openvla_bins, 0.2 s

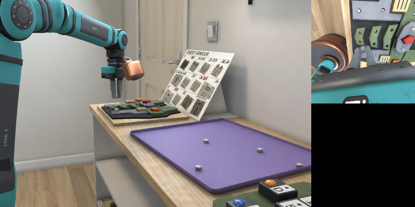R -161 -35 1328, 1 98 20, 81 -12 57, 15. Base. Camera 333, 0 -98 -21

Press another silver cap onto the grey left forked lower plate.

111 127 158 128 128 128 16 128 128 128
